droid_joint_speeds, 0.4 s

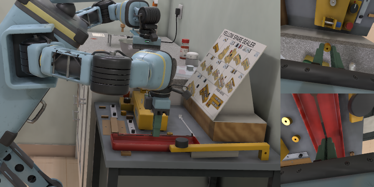R joints 129 57 -99 120 -89 85 59, 449 -260 50, 0 0 -100, 4 -100 0, 4. L joints 143 52 -98 115 -75 92 150, 457 239 157, 0 0 -100, -100 3 0, 19. Torso joints 334. Base. Camera 217 -1636 536, 12 96 -25, 99 -10 9

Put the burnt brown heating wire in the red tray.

[-0.12, -0.01, -0.05, 0.00, -0.13, -0.10, 0.00, 1.00, 0.00, 0.00, 0.00, 0.00, 0.00, 0.00, 0.00, 0.87, 0.000, 0.000, 0.000, 0.000]
